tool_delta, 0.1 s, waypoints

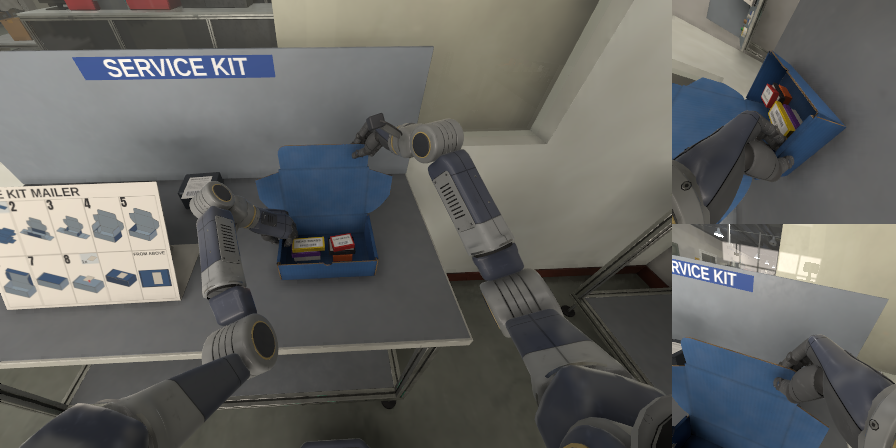R 50 343 597, -52 80 30, -3 -38 93, 0, tips 17 39 124, 22 52 126, 4 50 125, -12 49 121, -27 49 109. L -150 565 493, -2 94 34, -100 0 -5, 4, tips 15 -37 124, 20 -55 125, 4 -56 125, -13 -56 121, -28 -50 108. Base. Camera 1475, 0 71 71, 100 0 0

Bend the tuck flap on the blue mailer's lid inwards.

R496497509488500493501t502524490i497482491m501493496r501497499l500500500 L500500500500500499496t502471486i500517492m500507497r501504498l501500500 B500500500
